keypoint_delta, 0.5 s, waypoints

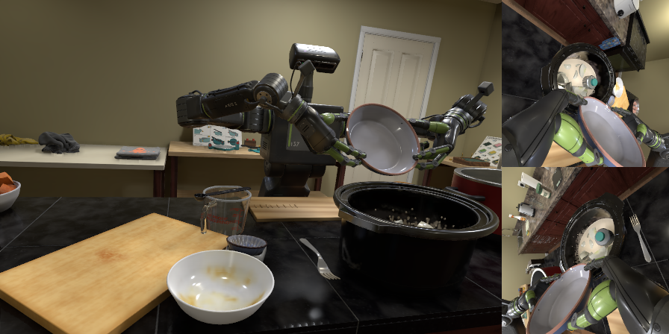R 246 72 715, 91 13 40, 18 74 -65, 96, tips 15 -12 123, 23 99 126, 6 107 126, -10 40 66, -21 39 59. L 405 73 751, -99 13 -3, -11 -73 67, 96, tips 14 13 122, 23 -96 127, 6 -106 125, -9 -40 66, -21 -39 60. Base. Camera 325, 2 22 98, 100 -8 0

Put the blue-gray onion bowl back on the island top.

R500491534491593507502484464t504508502i496503499m504485502r500500499l500500500 L483489530504591513511483467t503495501i499486496m504520502l500500500
